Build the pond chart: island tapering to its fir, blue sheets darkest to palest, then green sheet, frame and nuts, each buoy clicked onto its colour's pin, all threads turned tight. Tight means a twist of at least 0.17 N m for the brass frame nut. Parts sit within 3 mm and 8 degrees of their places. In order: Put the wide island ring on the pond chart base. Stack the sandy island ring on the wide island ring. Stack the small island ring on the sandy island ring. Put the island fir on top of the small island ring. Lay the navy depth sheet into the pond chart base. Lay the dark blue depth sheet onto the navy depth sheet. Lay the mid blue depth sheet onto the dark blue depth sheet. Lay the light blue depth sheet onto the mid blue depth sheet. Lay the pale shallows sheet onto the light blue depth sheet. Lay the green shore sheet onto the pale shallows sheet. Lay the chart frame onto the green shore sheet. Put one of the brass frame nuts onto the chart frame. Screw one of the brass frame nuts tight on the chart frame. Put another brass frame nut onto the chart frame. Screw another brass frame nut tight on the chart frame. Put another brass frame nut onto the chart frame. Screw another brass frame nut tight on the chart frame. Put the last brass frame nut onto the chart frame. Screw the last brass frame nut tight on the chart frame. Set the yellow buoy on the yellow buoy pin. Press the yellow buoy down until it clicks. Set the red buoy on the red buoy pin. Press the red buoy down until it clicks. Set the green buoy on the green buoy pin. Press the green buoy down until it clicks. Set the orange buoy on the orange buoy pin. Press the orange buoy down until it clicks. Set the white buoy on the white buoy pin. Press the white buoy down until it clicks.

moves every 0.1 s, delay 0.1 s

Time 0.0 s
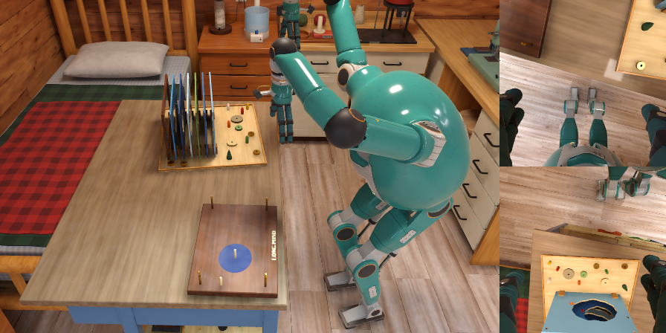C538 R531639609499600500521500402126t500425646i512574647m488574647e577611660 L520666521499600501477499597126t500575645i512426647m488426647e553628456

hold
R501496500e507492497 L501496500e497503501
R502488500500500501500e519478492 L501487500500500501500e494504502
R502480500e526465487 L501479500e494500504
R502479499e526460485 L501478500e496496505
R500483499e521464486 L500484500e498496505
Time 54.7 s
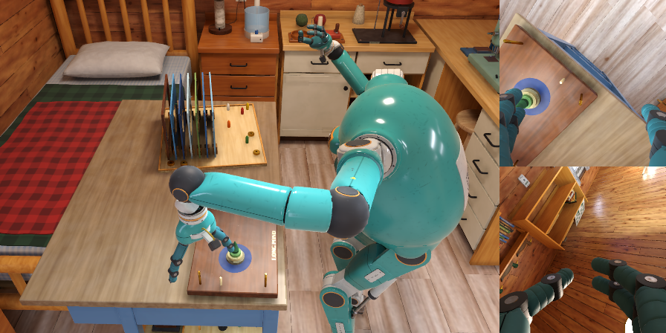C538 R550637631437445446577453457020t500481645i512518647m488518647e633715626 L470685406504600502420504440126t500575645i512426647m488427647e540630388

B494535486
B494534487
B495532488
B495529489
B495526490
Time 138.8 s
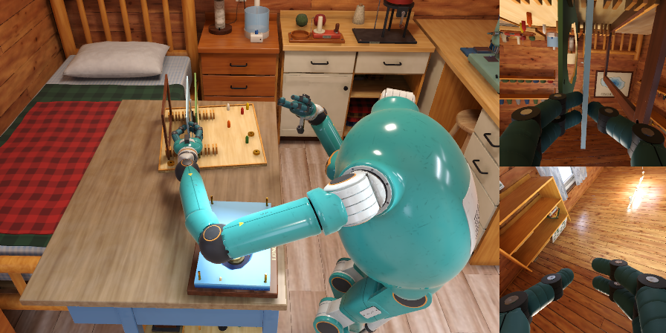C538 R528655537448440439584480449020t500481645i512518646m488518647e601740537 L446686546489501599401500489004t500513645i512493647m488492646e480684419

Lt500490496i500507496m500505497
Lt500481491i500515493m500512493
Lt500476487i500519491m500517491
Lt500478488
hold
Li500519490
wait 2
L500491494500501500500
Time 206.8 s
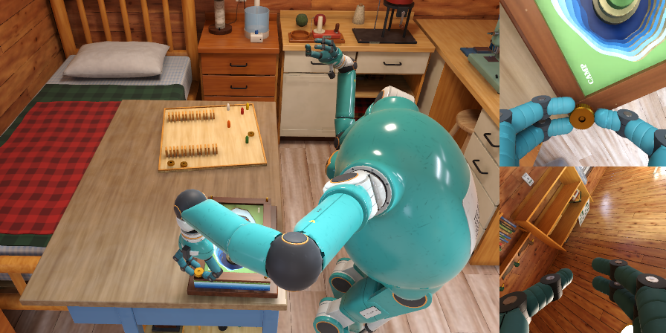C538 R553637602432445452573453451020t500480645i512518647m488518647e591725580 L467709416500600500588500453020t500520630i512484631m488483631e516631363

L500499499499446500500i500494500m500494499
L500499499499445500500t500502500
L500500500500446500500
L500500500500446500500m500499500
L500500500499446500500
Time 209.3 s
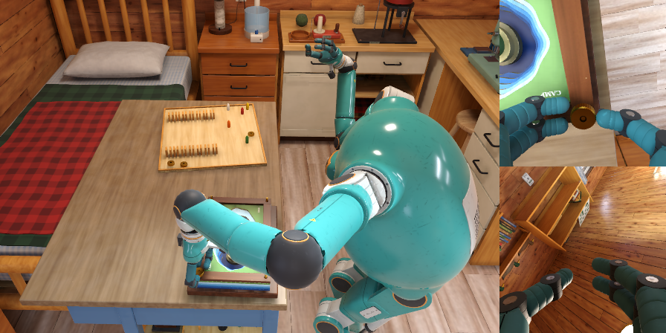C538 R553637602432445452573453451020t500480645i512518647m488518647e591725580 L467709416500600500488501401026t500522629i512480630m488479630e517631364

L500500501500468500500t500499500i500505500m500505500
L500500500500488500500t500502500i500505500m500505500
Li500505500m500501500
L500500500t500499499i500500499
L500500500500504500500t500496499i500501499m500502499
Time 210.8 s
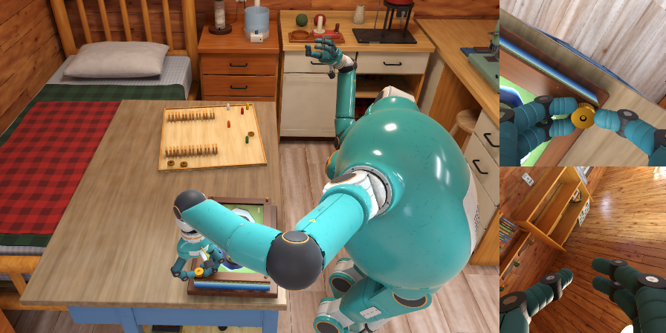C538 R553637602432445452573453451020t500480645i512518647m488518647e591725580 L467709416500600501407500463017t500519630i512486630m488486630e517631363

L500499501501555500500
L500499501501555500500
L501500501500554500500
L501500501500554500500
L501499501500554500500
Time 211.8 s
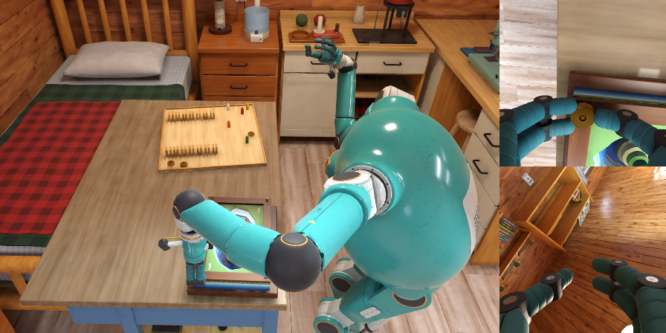C538 R553637602432445452573453451020t500480645i512518647m488518647e591725580 L467709416500600500509500600017t500519629i512486630m488485631e516632363

L501500500501554500500
L501499500501555500500
L501499500500555500500
L501500500500555500500
L501499500500555500500
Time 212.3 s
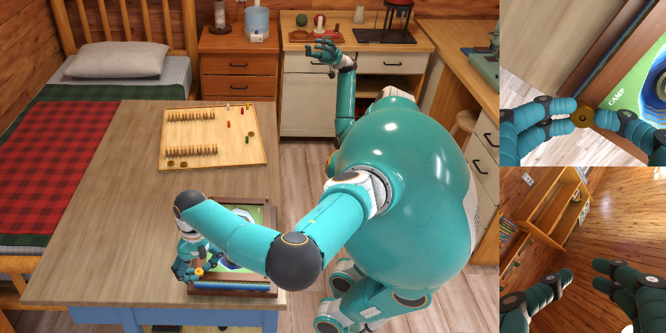C538 R553637602432445452573453451020t500480645i512518647m488518647e591725580 L467709416500600500589500545017t500519630i512486630m488485631e516632363

L501499500501555500500t500496498m500503498
L501500500501555499500t500499499i500501499m500501499
L500499500500547500500t500501500i500499500m500499500
L500499500500509500500t500502500i500498500m500498500
L500499500499469500500t500503500i500497500m500497500
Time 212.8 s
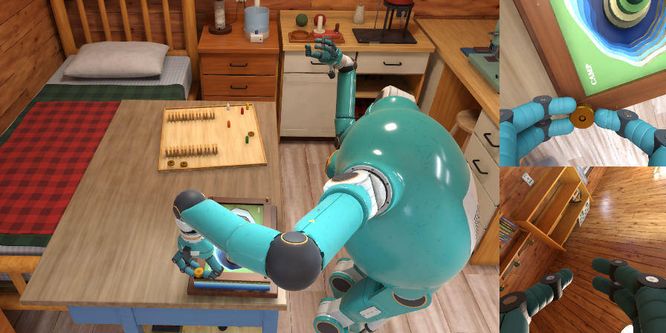C538 R553637602432445452573453451020t500480645i512518647m488518647e591725580 L467709416500600500587500451018t500520630i512485631m488484631e516631363

L500499500499449500500t500505500i500496500m500496500
L500499500499445500500i500493500m500494500
L500499500500446501500t500502500
L500500500500446501500m500497500
L500500500500446500500
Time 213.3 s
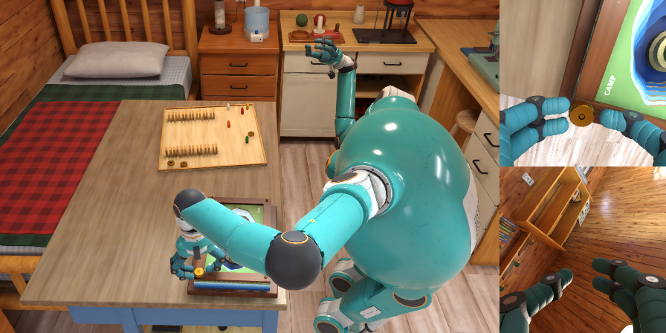C538 R553637602432445452573453451020t500480645i512518647m488518647e591725580 L467708416500600500595500530030t500525630i512478631m488478631e516631363

L500500500499446500500
L500500500499445500500
L500500500500446500500e500503499
L499500500500446500500
L499499500499445500500
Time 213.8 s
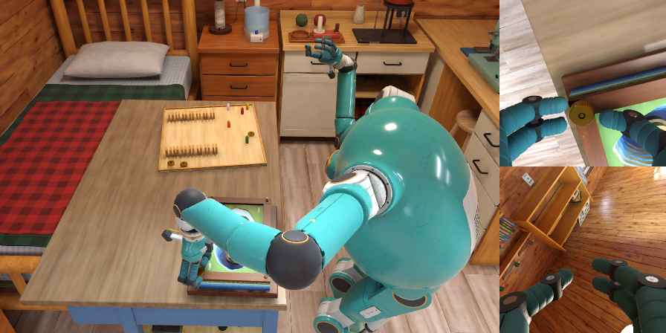C538 R553638602432445452573453451020t500480645i512518647m488518647e591725580 L467708416500600500524500597031t500525630i512477631m488477631e517631363

L500500499499445500500
L500500500500446500500
L500500500500446500500
L500500500499446500500
L500500500499446500500
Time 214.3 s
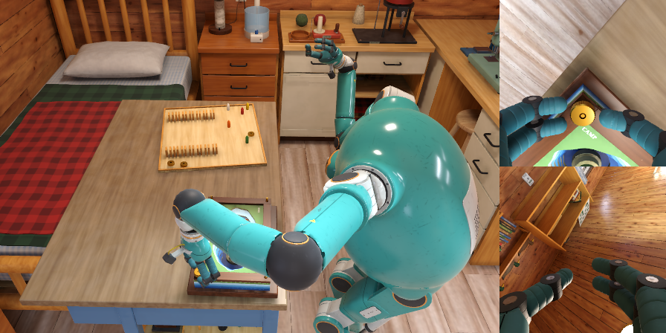C538 R553637602432445452573453451020t500480645i512518647m488518647e591725580 L467708416500600501430500571031t500525630i512477631m488477631e517631363

L500500500499446500500
L500500500499445500500
L500500500500445500500
L500501500500445500500
L500501500499446500500t500498500i500501500m500501500
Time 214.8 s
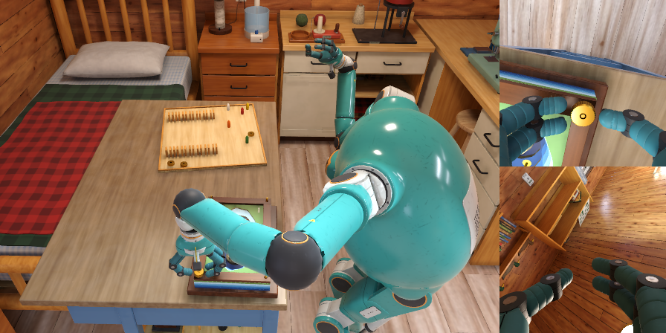C538 R553637602432445452573453451020t500480645i512518647m488518647e591725580 L467708416500600500403501477031t500525630i512477631m488477631e516631363

L500501500499446500500t500496499i500502499m500502499
L500501500499446500500t500499500i500501500m500501500
L500501500500446500500t500498499i500501499m500502499
L500500500500446500500t500498500i500503500m500503500
L500499500499446500500t500496500i500505500m500505500
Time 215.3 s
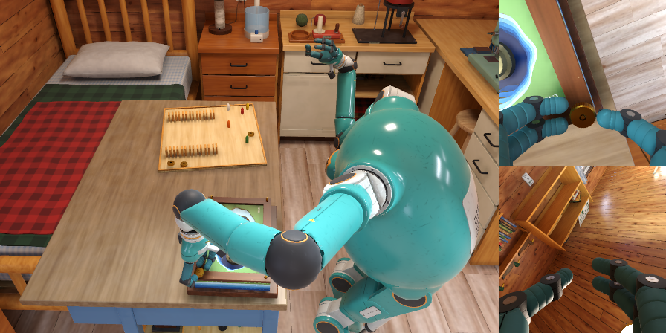C538 R553637602432445452573453451020t500480645i512518647m488518647e591725580 L467709416500600500469500405027t500522629i512478630m488478631e516631364

L500500500499450500500e500503499
L500500500500468500500t500502500i500505500m500505500
L500500501i500505500m500505500
Lt500502500i500505500m500505500
Lt500499500i500501500m500501500
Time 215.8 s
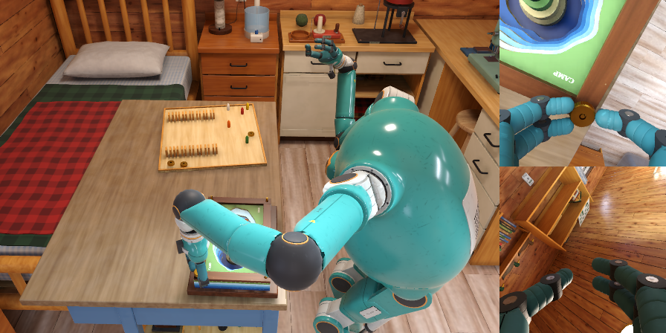C538 R553637602432445452573453451020t500480645i512518647m488518647e591725580 L467709416500600501536500407020t500522629i512484631m488485631e516632363

Lt500498500
Li500498500m500498500
Lt500501500i500496500m500495500
Li500494500m500494500
L500500500m500495500
hold
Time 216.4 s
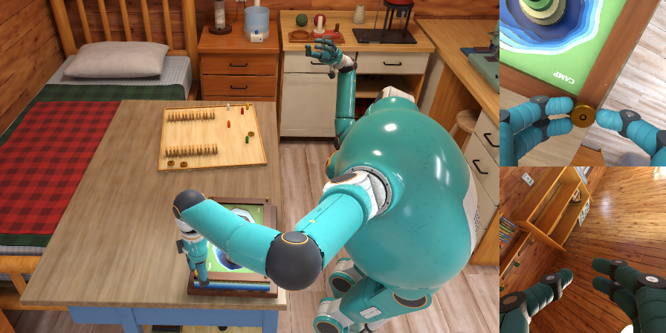C538 R553637602432445452573453451020t500480645i512518647m488518647e591725580 L467709416501600500536500407023t500522629i512482631m488482631e516632364

hold
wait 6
L500500500500499500500
L500501500t500494500i500504500m500505500
Li500505500
Lt500495500i500505500m500505500
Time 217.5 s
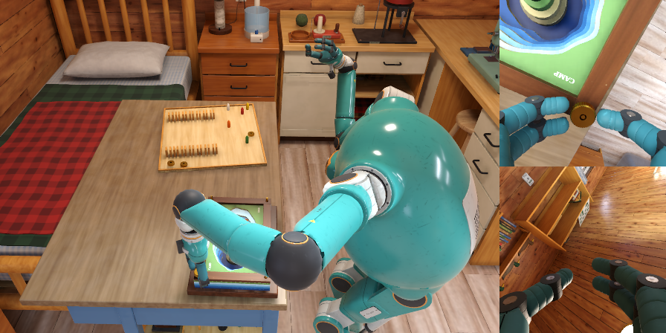C538 R553637602432445452573453451020t500480645i512518647m488518647e591725580 L467709416500600501537500407025t500521629i512479631m488480631e516632364

Lt500501500i500505500m500505500
L500500501i500505500m500505500
Lt500499499i500501499m500501499
Lt500496497i500501498m500501498
L501500500500504500500t500494497i500502498m500502498
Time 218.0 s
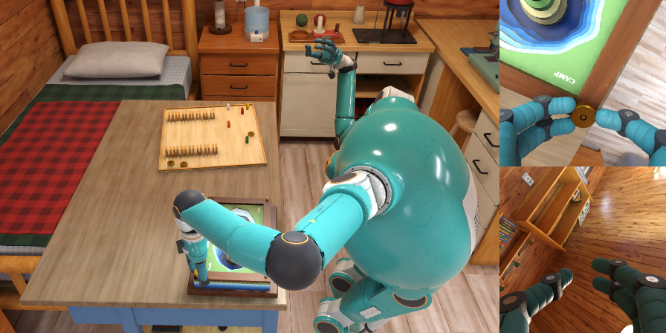C538 R553637602432445452573453451020t500480645i512518647m488518647e591725580 L467709416500600501537500407019t500521630i512485631m488486631e516632364

L500500500500523500500
L500500501500543500500t500494498i500504498m500504498
L500500501500552500500
L500499501501554500500i500504499
L500499501501555500500
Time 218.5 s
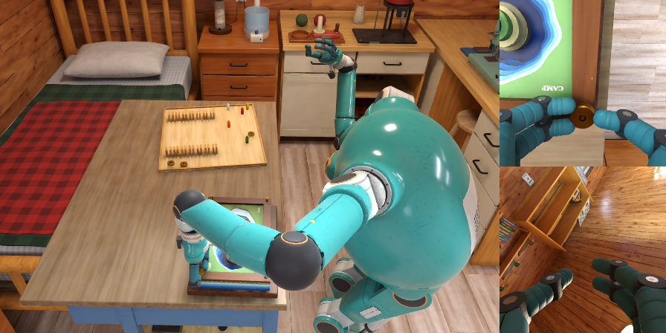C538 R553637602432445452573453451020t500480645i512518647m488518647e591725580 L467709416500600500485500401017t500519629i512485630m488485630e516632364

L500499501501555500500
L500500501500554500500
L500500501500554500500
L501499501501554500500
L501499500501555500500
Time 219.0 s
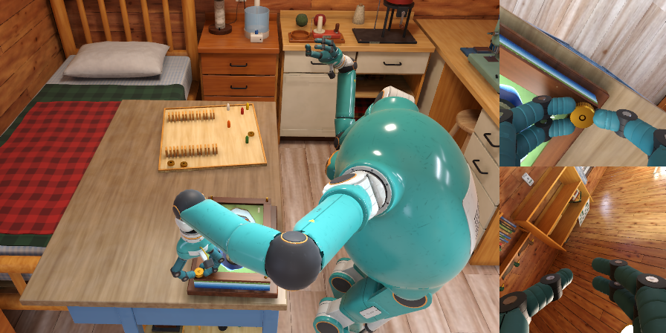C538 R553637602432445452573453451020t500480645i512518647m488518647e591725580 L467709416500600500408500461017t500519629i512485631m488485630e516631364

L501500500500555500500
L501500500500554500500
L500499500501554500500
L500499500501555500500
L501500500500554500500
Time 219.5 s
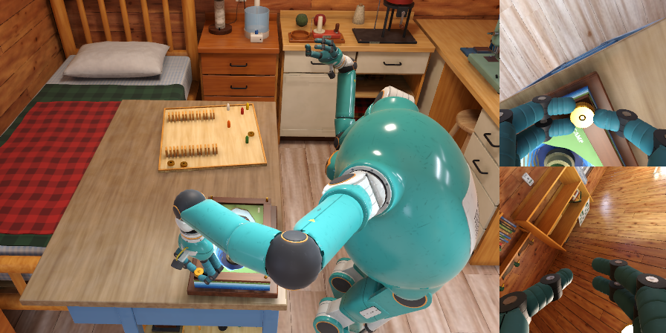C538 R553637602432445452573453451020t500480645i512518647m488518647e591725580 L467709416500600500419500559017t500519629i512485631m488485630e516631364

L501500500500554500500
L500499500501554500500e500503498
L500499500501555500500
L500500500500557500500
L500500500500555500500t500496498i500504498m500504498
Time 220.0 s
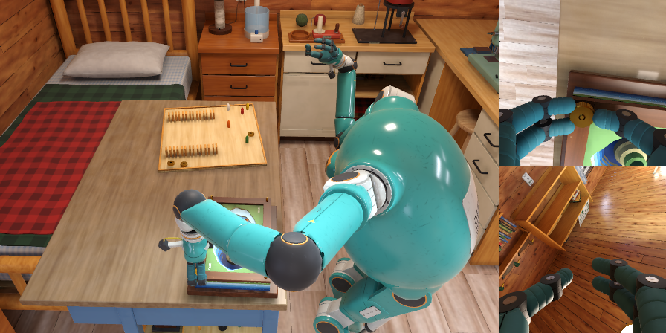C538 R553637602432445452573453451020t500480645i512518647m488518647e591725580 L467709416500600501507499600017t500518629i512485631m488485631e516632363

L500499500501555500500t500495498
L500499500501555500500
L500500500500554500500
L500500500500554500500
L500499500501555500500
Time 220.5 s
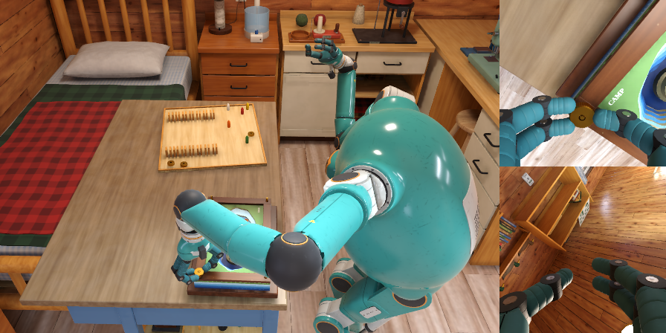C538 R553637602432445452573453451020t500480645i512518647m488518647e591725580 L467709416500600500589500546017t500518629i512485631m488485631e516632363

L500499500501554499500t500496498i500503498m500503498
L500499500500554500500t500499500i500501500m500501500
L500499500500547500500t500501500i500499500m500499500
L500499500500510500500t500502500i500498500m500498500
L500499501500469500500t500503499i500497499m500497499
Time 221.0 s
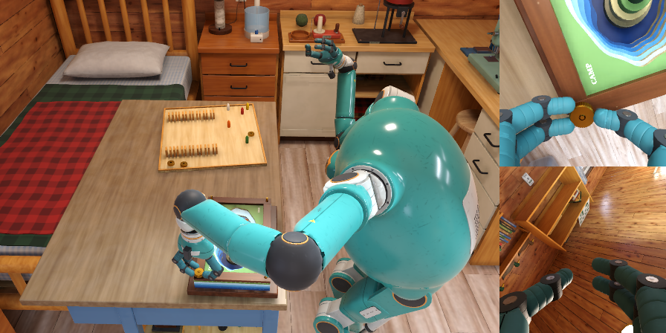C538 R553637602432445452573453451020t500480645i512518647m488518647e591725580 L467709416500600500587500451018t500519630i512484631m488484631e516631363

L500499500500451500500t500504500i500496500m500496500
L500499500499447500500t500505500i500494500m500494500
L500500500499447500500t500502500
L500500500500448500500
L500500500500448500500
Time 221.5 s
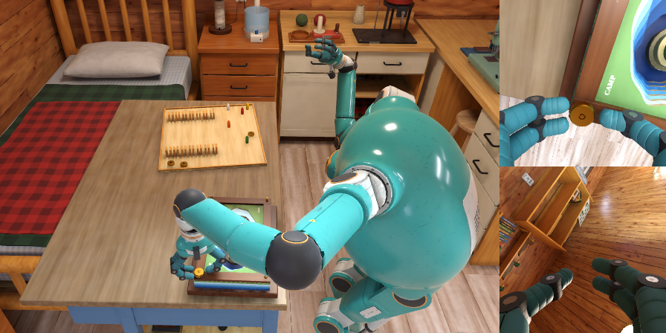C538 R553637602432445452573453451020t500480645i512518647m488518647e591725580 L467709416500600500596500529030t500525630i512478631m488478631e516631364

L500500500499447500500
L500500500499447500500
L500500500500448500500e500503499
L500500500500447500500
L500499501499447501500
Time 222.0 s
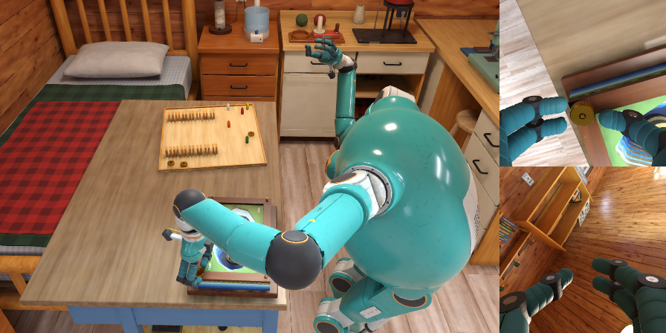C538 R553638602432445452573453451020t500480645i512518647m488518647e591725580 L467709416501600500529499596030t500524629i512477631m488477631e516631363

L500501499499448500500
L500500500500448500500
L500500500500447500500
L500500500499447500500
L500500500499447500500
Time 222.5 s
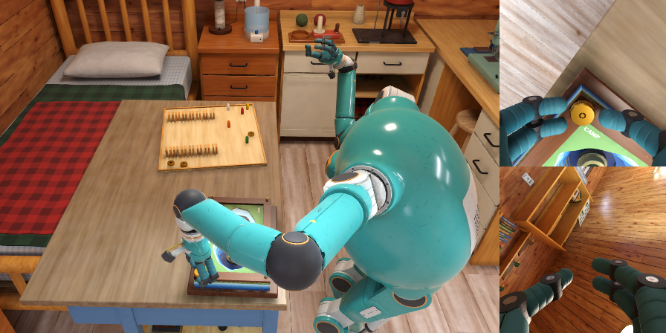C538 R553637602432445452573453451020t500480645i512518647m488518647e591725580 L467709416500600501436500577030t500524629i512477631m488477631e517631363

L500500500499448500500
L500500500500447500500
L500500500500447500500
L500500500499447500500
L500501500499447500500t500498500m500501500
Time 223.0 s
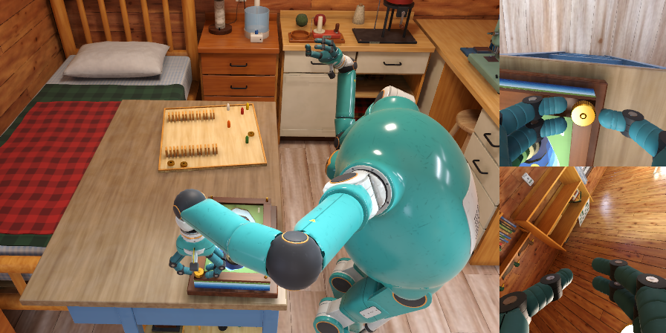C538 R553637602432445452573453451020t500480645i512518647m488518647e591725580 L467709416500600501401500488030t500524629i512477631m488477631e516631363

L500501500500448500500i500502500m500502500
L500501500500447500500
L500500500499447500500
L500501500499447500500t500497500i500504500m500504500
L500500500500448500500t500496500i500505500m500505500
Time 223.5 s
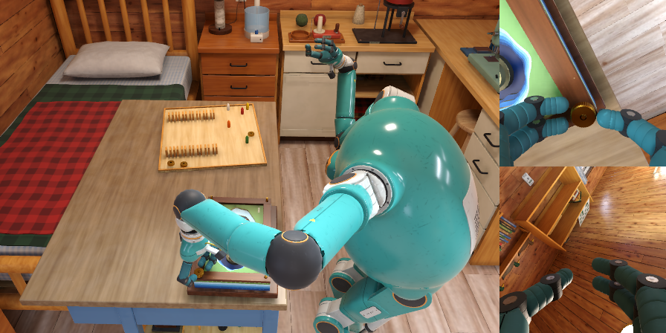C538 R553637602432445452573453451020t500480645i512518647m488518647e591725580 L467709416500600500456500410027t500522629i512479631m488479631e516631364

L500500500500451500500i500505500m500505500
L500500500500469500500t500502500i500505500m500505500
L500500501500489500500i500505500m500505500
Lt500500499i500501500m500501500
Lt500497499i500501499m500501499
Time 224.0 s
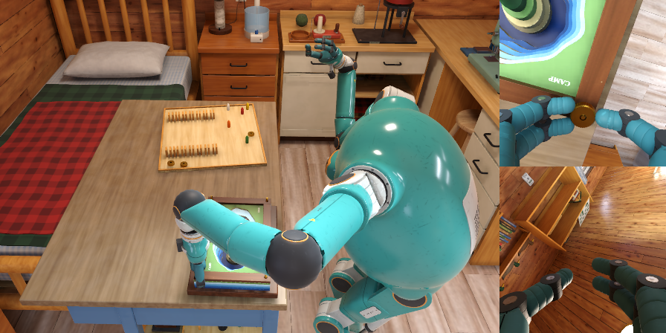C538 R553637602432445452573453451020t500480645i512518647m488518647e591725580 L467709416500600501522500402020t500522630i512485631m488485631e516631364

L500500499500503500500t500494498i500502498m500503498
L500500500500518500500t500490495i500507496m500507496
L500500500500535500500t500486493i500511494m500511494
L500499500500543500500t500487492m500511493
L500499500501544500500t500485493i500512494m500513494
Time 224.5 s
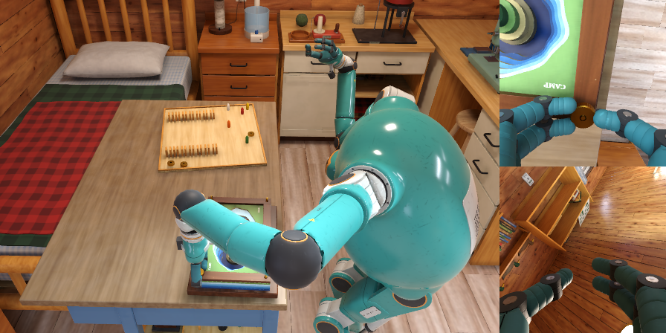C538 R553637602432445452573453451020t500480645i512518647m488518647e591725580 L467709416500600500495500400016t500519629i512486630m488486630e516631364

L500499501501543500500
L500499501500543500500i500512494
L500499501500544500500t500486492
L500499501501544500500
L500499501501543500500
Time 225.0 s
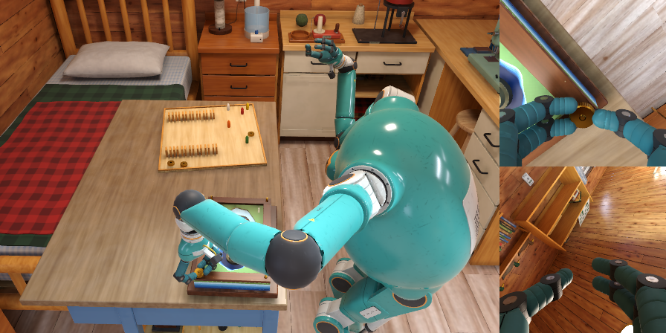C538 R553637602432445452573453451020t500480645i512518647m488518647e591725580 L467709416500600500423500436014t500518629i512487630m488487630e516631364

L500499501500543500500
L500499501500544500500
L501499500500544500500
L501499500501543500500
L500499501501543500500
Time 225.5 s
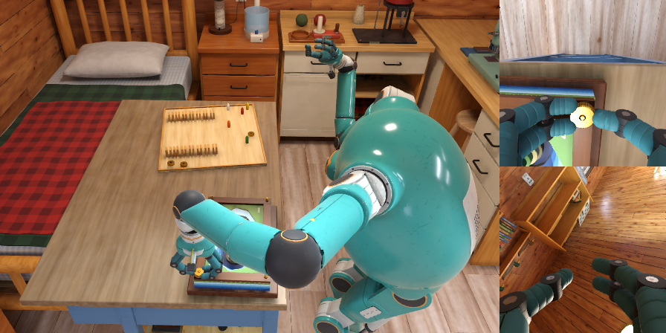C538 R553637602432445452573453451020t500480645i512518647m488518647e591725580 L467709416500600500401500513014t500518629i512487631m488487631e516631364

L500499501500544500500
L500499501500544500500
L500499500500544500500
L500499500501544500500
L500499500501544500500
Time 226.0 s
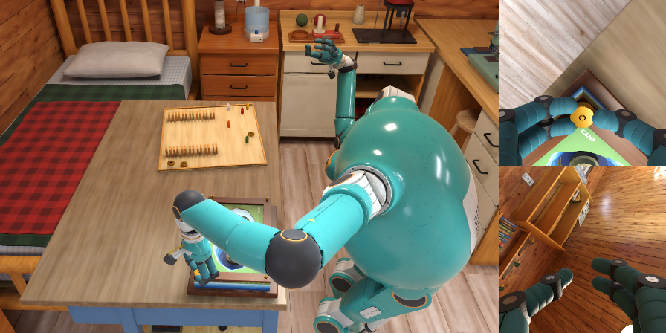C538 R553637602432445452573453451020t500480645i512518647m488518647e591725580 L467709416501600500441500581014t500518629i512487631m488487631e516631364

L500499500500544500500
L500499500500543500500
L500499500501544500500
L500499500501544500500
L500499500500544500500
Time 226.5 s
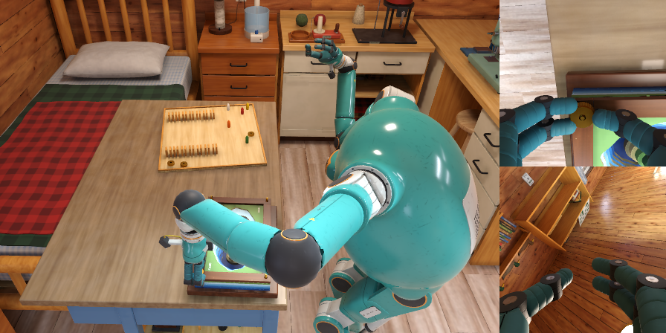C538 R553637602432445452573453451020t500480645i512518647m488518647e591725580 L467709416501600500519500598014t500518629i512487631m488487631e516630364

L500499500500544500500
L500499500501544500500e501503498
L500499500501545500500
L500499500500545500500
L500499500500544500500
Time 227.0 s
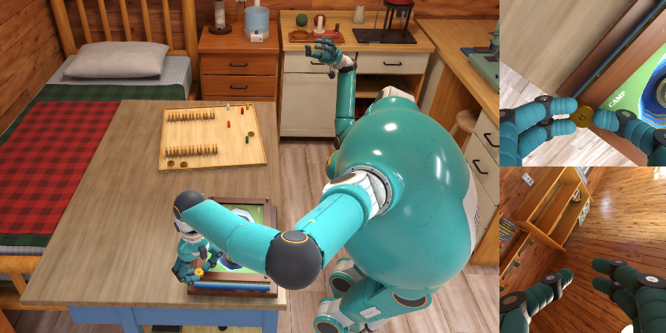C538 R553638602432445452573453451020t500480645i512518647m488518647e591725580 L467709416500600500585499552015t500518629i512487631m488487631e516631364

L500499500500542500500
L500499500501532500500
L500499500500521500500
L500499501500516500500
L500500500500495500500i500513492
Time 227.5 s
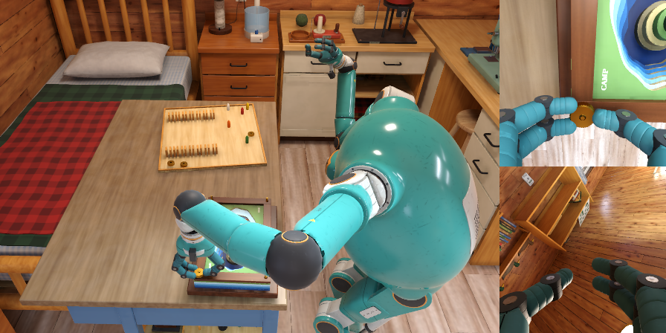C538 R553637602432445452573453451020t500480645i512518647m488518647e591725580 L467709416500600500600500491015t500518629i512487631m488487631e516631364

hold
hold
hold
hold
L500500500500505500500
L500500500500510500500
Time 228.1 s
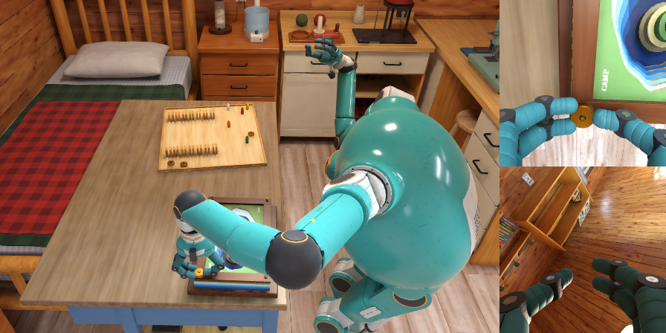C538 R553637602432445452573453451020t500480645i512518647m488518647e591725580 L467709416500600500600500495014t500518629i512487630m488487631e516631364

L500500500501512500500
L500500500501511500500
L500500500500507500500
hold
hold
